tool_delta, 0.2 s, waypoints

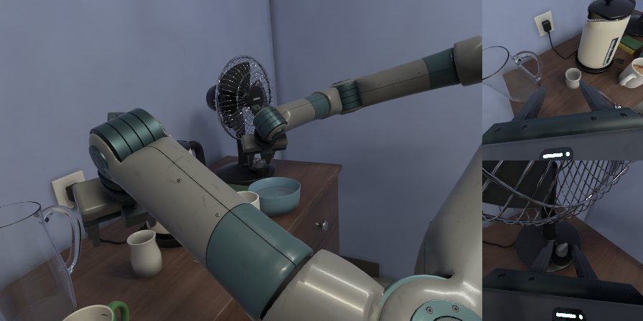R 18 369 1086, -13 65 75, 99 1 16, 48. L -235 277 529, -38 71 60, 85 0 53, 86. Camera 428, -4 32 95, 99 11 0

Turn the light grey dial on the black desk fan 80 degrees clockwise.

R500500499500500500500 L500500500
